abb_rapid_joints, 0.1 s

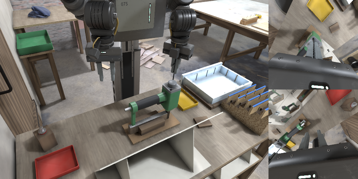R joints 128 24 -125 93 -71 34 -12, 558 -247 327, 0 0 -100, -25 -97 0, 28. L joints 129 0 -129 98 -47 34 -45, 512 50 273, 0 0 -100, 79 61 0, 3. Torso joints 755. Base. Camera 1093 -322 687, -75 25 -61, 31 95 1
T_ROB_R: MoveAbsJ [128.2,24.4,-125.2,92.6,-71.0,33.6,-12.2], vmax, fine, tool0;
T_ROB_R: g_MoveTo 28.1;
T_ROB_L: MoveAbsJ [128.7,0.0,-129.1,97.8,-46.9,33.7,-45.3], vmax, fine, tool0;
T_ROB_L: g_MoveTo 3.5;
Set_torso [755.1];
Set_base [0.0,0.0,0.0];

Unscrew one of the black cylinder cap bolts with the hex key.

T_ROB_L: MoveAbsJ [129.1,-0.3,-129.8,97.7,-46.0,33.9,-76.5], vmax, fine, tool0;
T_ROB_L: g_MoveTo 0.0;
